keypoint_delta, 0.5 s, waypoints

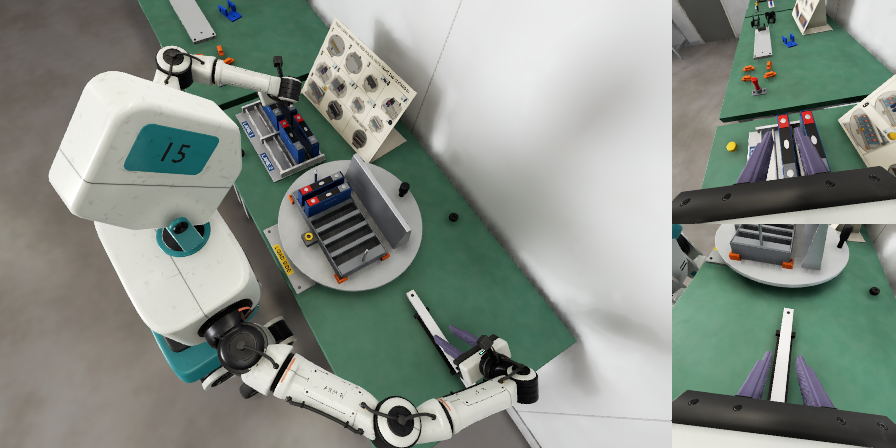R 369 1024 155, -28 82 50, 87 0 49, 44. L -171 960 942, -34 71 61, 88 1 48, 40. Base. Camera 1096, 6 90 43, 100 -6 0

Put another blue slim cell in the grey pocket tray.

R501500500 L497501505500500500500500500 B500500500
